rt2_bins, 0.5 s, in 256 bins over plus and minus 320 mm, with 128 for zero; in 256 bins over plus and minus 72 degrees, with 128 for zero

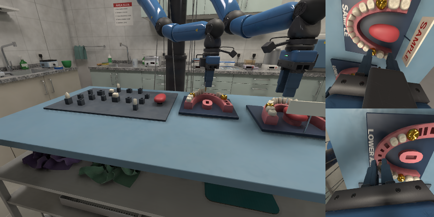R 436 232 990, 0 -1 -100, 98 21 0, 13. L 603 462 1017, 0 0 -100, 100 0 0, 37. Base. Camera 1149 183 1151, -90 -21 -38, -22 97 0

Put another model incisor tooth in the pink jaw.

0 128 128 123 128 128 128 255 128 128 128 128 128 128 153 128 128 128
